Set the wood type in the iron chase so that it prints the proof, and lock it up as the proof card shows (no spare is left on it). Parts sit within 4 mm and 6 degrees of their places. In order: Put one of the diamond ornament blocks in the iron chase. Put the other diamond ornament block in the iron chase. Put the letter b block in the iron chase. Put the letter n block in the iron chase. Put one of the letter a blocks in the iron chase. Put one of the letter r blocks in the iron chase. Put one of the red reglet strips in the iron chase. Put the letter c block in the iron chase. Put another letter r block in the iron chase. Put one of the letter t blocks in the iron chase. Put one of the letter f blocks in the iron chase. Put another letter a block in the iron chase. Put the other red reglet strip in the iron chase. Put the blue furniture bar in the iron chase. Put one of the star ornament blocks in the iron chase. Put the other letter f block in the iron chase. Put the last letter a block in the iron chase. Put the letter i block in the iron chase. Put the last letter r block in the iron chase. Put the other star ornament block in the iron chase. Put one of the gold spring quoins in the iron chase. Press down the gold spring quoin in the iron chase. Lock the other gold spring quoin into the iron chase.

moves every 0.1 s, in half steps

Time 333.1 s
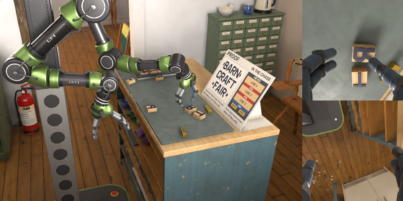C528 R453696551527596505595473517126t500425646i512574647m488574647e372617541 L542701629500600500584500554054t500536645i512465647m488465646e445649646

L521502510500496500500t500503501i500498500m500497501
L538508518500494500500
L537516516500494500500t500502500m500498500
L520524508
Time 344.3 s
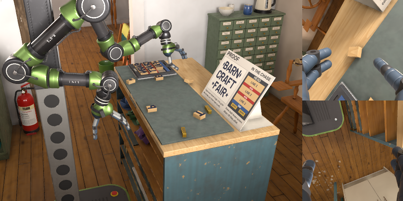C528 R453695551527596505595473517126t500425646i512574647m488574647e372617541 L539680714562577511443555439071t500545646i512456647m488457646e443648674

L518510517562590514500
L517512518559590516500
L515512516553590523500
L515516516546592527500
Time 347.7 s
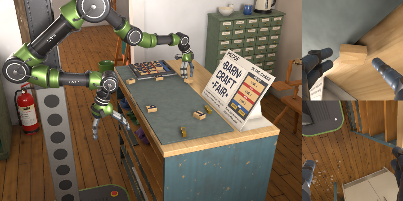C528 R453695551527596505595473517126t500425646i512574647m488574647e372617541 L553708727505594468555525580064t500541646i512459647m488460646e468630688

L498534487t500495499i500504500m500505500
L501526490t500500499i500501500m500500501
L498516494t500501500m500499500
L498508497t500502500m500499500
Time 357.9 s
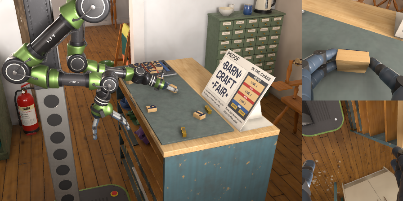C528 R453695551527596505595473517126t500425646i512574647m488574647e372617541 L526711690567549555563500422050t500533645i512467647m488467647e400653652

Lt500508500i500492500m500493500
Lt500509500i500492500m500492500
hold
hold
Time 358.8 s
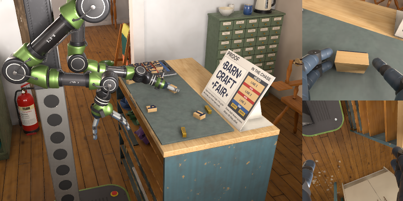C528 R453695551527596505595473517126t500425646i512574647m488574647e372617541 L527711690566554553563500422067t500543645i512459647m488459646e401654652

L505492504465500542500
L505492508455498556500
L507490510449498567500
L505492511443498573500
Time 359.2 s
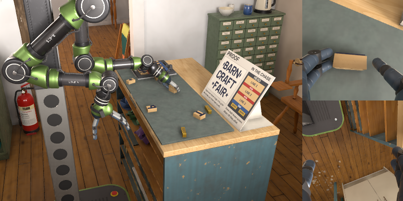C528 R453695551527596505595473517126t500425646i512574647m488574647e372617541 L528710690547580537562499422067t500543645i512459647m488458646e410654654

L504492509441498575500
L505494508441498575500
L507494507441500575500
L508496509441500575500
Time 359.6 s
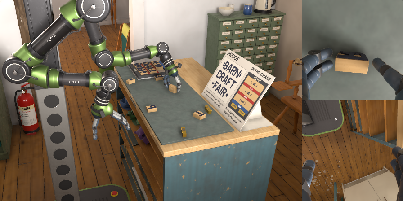C528 R453695551527596505595473517126t500425646i512574647m488574647e372617541 L528711691507600506563500423067t500543645i512459647m488458646e434652665

L509496506444500568500
L508496504450500559500
L504496502462500544500
L501496502475500531500
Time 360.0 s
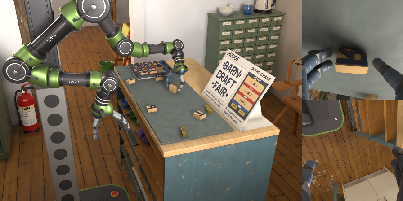C528 R453695551527596505595473517126t500425646i512574647m488574647e372617541 L528710691471593477563500423067t500543645i512459647m488458646e458640679

L497498499486500519500
L499498498492500510500
L499498498
hold
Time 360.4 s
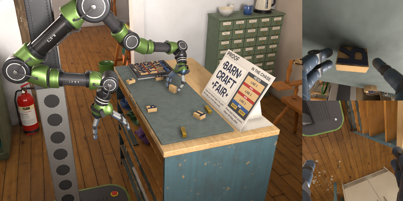C528 R453695551527596505595473517126t500425646i512574647m488574647e372617541 L528710691463588471563501422067t500543645i512459647m488458646e465635683

hold
hold
Lt500495500i500505500m500505500
hold
Lt500495500i500505500m500505500
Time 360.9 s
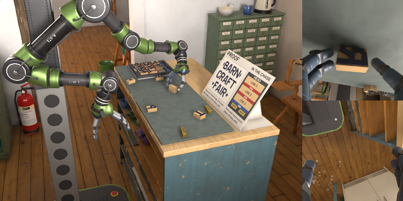C528 R453695551526596505595473517126t500425646i512574647m488574647e372617541 L528710691463588471563501423061t500539645i512462647m488462647e465635683

Lt500495500i500505500m500505500
Lt500495500i500505500m500505500
Lt500495500i500505500m500505500
Lt500495500i500505500m500505500
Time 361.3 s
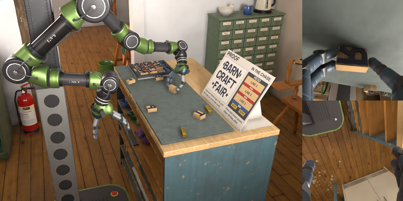C528 R453695551527596505595473517126t500425646i512574647m488574647e372617541 L528710691463588471563501423050t500534645i512467647m488467647e465635683

Lt500495500i500505500m500505500
Lt500499500i500501500m500501500
Lt500495499i500504499m500504499
Lt500490497i500508498m500508498
Lt500486497i500510498m500510498
L499494498t500487497i500510498
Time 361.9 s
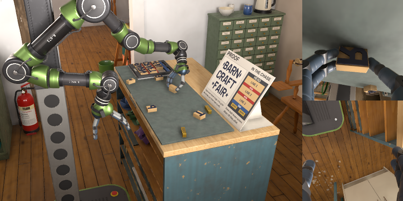C528 R453695551527596505595473517126t500425646i512574647m488574647e372617541 L528710691463588471563501423045t500531645i512469647m488469646e465635683

L499486498i500511498m500511498
L499482498501502497500
L497484499502504492500
L496488498505510482500
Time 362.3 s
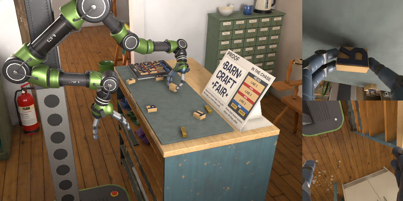C528 R453695551527596505595473517126t500425646i512574647m488574647e372617541 L528708691465589472562499422045t500531645i512469647m488469646e463636682

L496490498507518471500
L496488498512526456500
L493486497515534442500
L492486498518540433500
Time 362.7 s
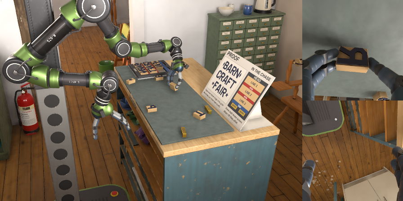C528 R453695551526596505595473517126t500425646i512574647m488574647e372617541 L528707692483597481550492414045t500531645i512469647m488469646e454643677

L492490498518544429500
L492496498519546427500
L493502500518546426500
L493510500520544425500
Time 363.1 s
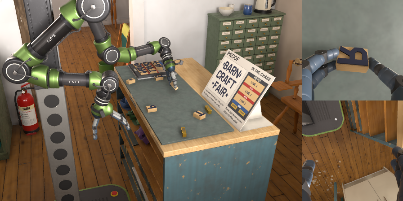C528 R453695551527596505595473517126t500425646i512574647m488574647e372618541 L528706692527596491517487402045t500531645i512469647m488469646e438650670

L496518501520544425500
L496520501519542430500
L496520501516536441500
L496516501512528453500
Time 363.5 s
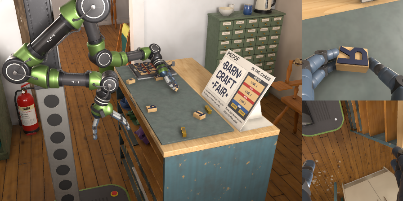C528 R453695551527596505595473517126t500425646i512574647m488574647e372617541 L528709692559580490490496401045t500531645i512469647m488469646e428653666

L496512501508518468500
L500504500506512480500
L499502498
hold
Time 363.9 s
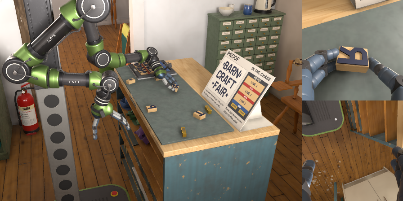C528 R453695551527596505595473517126t500425646i512574647m488574647e372617541 L528710692568573488483500402045t500531645i512469647m488469646e426653665

L499500498
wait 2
L500500500
L500502500
L498504501499500503500
L498504501
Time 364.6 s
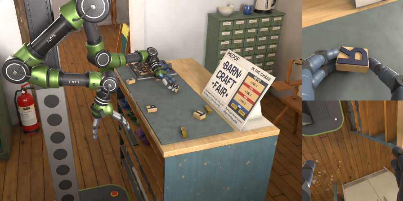C528 R453695551527596505595473517126t500425646i512574647m488574647e372617541 L528711692567573488483500402045t500531645i512469647m488469646e426653665

L498504501
L499504498
L499504498
L499504498
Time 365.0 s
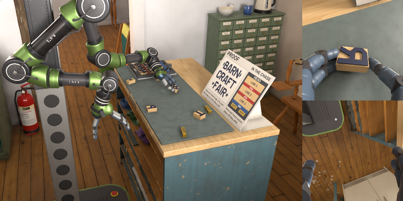C528 R453695551527596505595473517126t500425646i512574647m488574647e372617541 L528711692567573488483500402045t500531645i512469647m488469646e427653665

L500502500
L500502500
L500498500
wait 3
L499500498
hold
Lt500492499i500507499m500507499
Lt500498500i500502500m500502500
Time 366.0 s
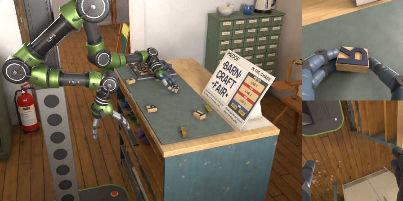C528 R453695551527596505595473517126t500425646i512574647m488574647e372617541 L528711692567573488483500402045t500531645i512469647m488469646e427653665

Lt500501500i500499500m500499500
Lt500502500i500498500m500497500
Lt500503500i500496500m500496500
Lt500505500i500494500m500494500
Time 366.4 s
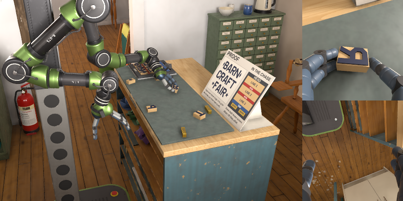C528 R453695551527596505595473517126t500425646i512574647m488574647e372617541 L528711692567573488483500402050t500534645i512467647m488467646e427653665

Lt500507500i500493500m500491500
Lm500491500
Lm500492500
hold
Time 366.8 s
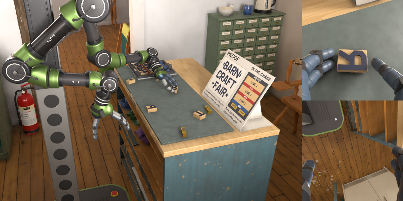C528 R453695551527596505595473517126t500425646i512574647m488574647e372617541 L528711692567573488483500402064t500541645i512461647m488459646e427653665

L500498500
L500494500
L500488500m500499500
L500478500m500503500
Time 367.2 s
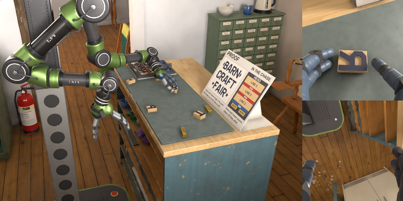C528 R453695551527596505595473517126t500425646i512574647m488574647e372617541 L528710692567573488483500402066t500541645i512460647m488456646e427653665

L500468500
L499454498m500503500
L499448498502502499500
L499454498507506496500
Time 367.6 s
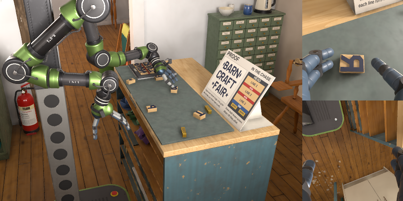C528 R453695551527596505595473517126t500425646i512574647m488574647e372617541 L528703692567573488482501402064t500541645i512460647m488459646e426653665

L500464500514512496500
L500472500527524497500
L502474499539538498500
L502474499554554498500
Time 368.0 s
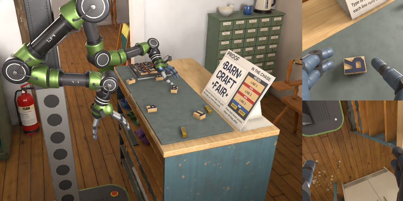C528 R453695551527596505595473517126t500425646i512574647m488574647e372617541 L528698693567574490467518407064t500541645i512460647m488459646e426653664

L501476497564564499500
L501480497571572499500
L501484497572574500500
L501486497573574502500
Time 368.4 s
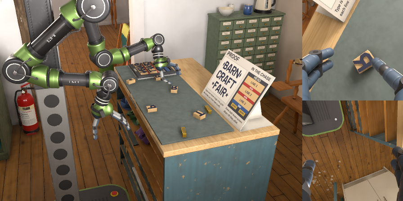C528 R453695551527596505595473517126t500425646i512574647m488574647e372617541 L528695692564576494435550443064t500541645i512460647m488459646e429653664

L501488497572576503500
L502490499569576507500
L502492499568578513500
L502496496564578520500
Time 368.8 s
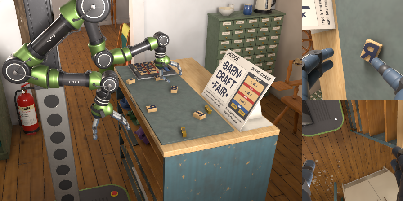C528 R453695551527596505595473517126t500425646i512574647m488574647e372617541 L529694692559581497419559500064t500541645i512460647m488459646e431653663

L502498496558580526500
L503500498552584532500
L503502501547586536500
L503504501541588537500
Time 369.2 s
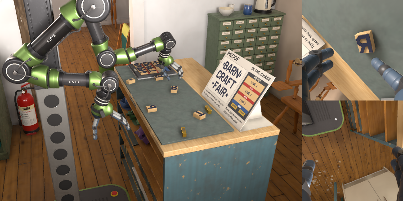C528 R453695551527596505595473517126t500425646i512574647m488574647e372617541 L529694692542591498425536556064t500541645i512460647m488459646e436652662

L503506501535590539500
L503506498531594540500
L503508498525596538500
L503512498521596536500
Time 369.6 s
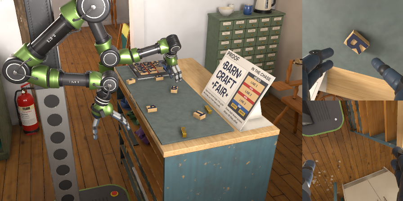C528 R453695551527596505595473517126t500425646i512574647m488574647e372617541 L529696692519598498462509592064t500541645i512460647m488459646e441650661

L502516499516594532500
L502516499511584528500
L500516500507568522500
L500516500504548514500
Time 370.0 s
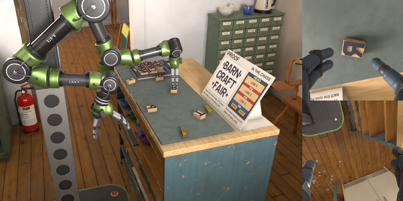C528 R453695551527596505595473517126t500425646i512574647m488574647e372617541 L529699692503600499504501600064t500541645i512460647m488459646e442650660

L499516498503530508500
L499510498
L499504498500506500500
hold
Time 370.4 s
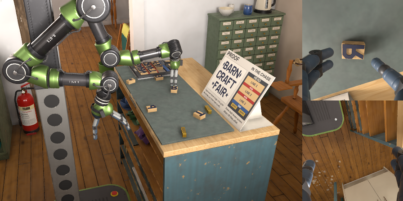C528 R453695551527596505595473517126t500425646i512574647m488574647e372617541 L529701692499600500517500598064t500541645i512460647m488459646e442650660

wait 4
L497498499
hold
hold
L497500499
hold
hold
L498516501500494500500t500498500i500502500m500502500
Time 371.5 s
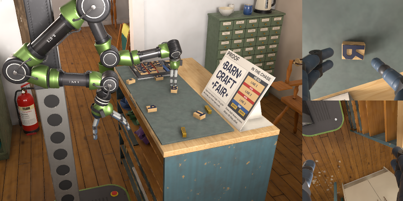C528 R453695551527596505595473517126t500425646i512574647m488574647e372617541 L529701692499600500517500598064t500541645i512460647m488459646e441650660

L498532501500490500500
L498540501t500493500i500505500m500505500
L498540501t500498500i500502500m500502500
L500534500500498500500t500501500
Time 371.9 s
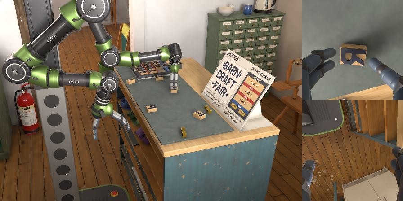C528 R453695551527596505595473517126t500425646i512574647m488574647e372617541 L529707692499600500513500599056t500536645i512463647m488463646e442650660

L500526500t500502500i500499500
L500516500
L498510501
hold
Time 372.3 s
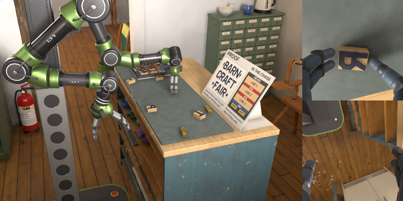C528 R453695551527596505595473517126t500425646i512574647m488574647e372617541 L529710692499600500513500599058t500538645i512463647m488463646e442650660

hold
hold
Lt500496500i500504500m500504500
Lt500495500i500505500m500505500
Lt500495500i500505500m500505500
